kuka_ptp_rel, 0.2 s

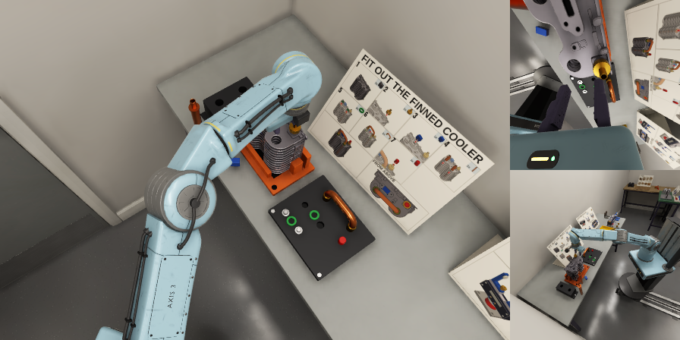R joints -13 61 -53 52 18 94 78, 746 -71 250, 10 -1 -99, 74 -67 8, 38. Torso joints 578. Base. Camera 233 -139 1081, 40 12 -91, 30 -95 0

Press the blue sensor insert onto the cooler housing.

PTP_REL {A1 -5.37, A2 -5.52, A3 1.90, A4 12.08, A5 2.77, A6 -12.79, A7 -9.99}
GRIP(42.5)
